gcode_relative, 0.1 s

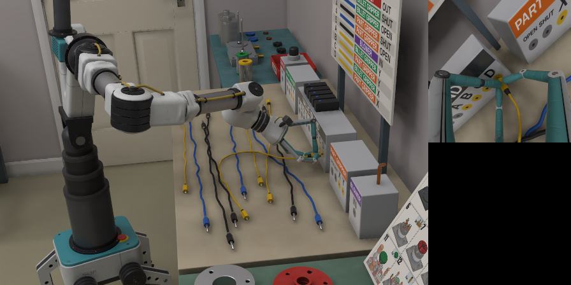R 610 -602 42, 75 -36 -55, -61 -8 -79, 7, tips 0 -2 164, 12 7 168, -12 6 168. Base. Camera -250 -1905 877, 33 83 -45, 91 -40 -6

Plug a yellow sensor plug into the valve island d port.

G91 G1 X0.7 Y-0.6 Z0.2 A0.0 B0.0 C0.0 S15.7
M100 (thumb) 0.0 -0.7 1.0
